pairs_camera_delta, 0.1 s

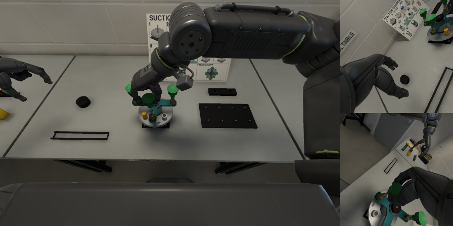R -62 -35 361, 2 54 84, -100 1 1, 25, tips 13 19 105, 20 56 105, 6 58 105, -8 35 47, -18 35 43. L -398 -72 367, 0 54 84, -42 76 -49, 64, tips 12 -1 105, 20 -78 105, 5 -78 105, -9 -34 56, -18 -33 50. Base. Head 0 57. Camera 493, 0 -54 -84

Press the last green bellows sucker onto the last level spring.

R: position x=+0 y=+6 z=+10 rotation rx=+0.0 ry=-0.3 rz=+0.1 grip=-15 thumb thumb_x=+0 thumb_y=+11 thumb_z=-2 index index_x=+0 index_y=-4 index_z=-1 middle middle_x=+0 middle_y=-8 middle_z=-3 ring ring_x=+0 ring_y=+1 ring_z=-1 little little_x=+0 little_y=+0 little_z=+0 | L: position x=+0 y=+0 z=+0 grip=+1 thumb thumb_x=+0 thumb_y=+0 thumb_z=+0 index index_x=+0 index_y=+0 index_z=+0 middle middle_x=+0 middle_y=+0 middle_z=+0 ring ring_x=+0 ring_y=+0 ring_z=+0 little little_x=+0 little_y=+0 little_z=+0 | base forward=+0 left=+0 turn_left=+0.0
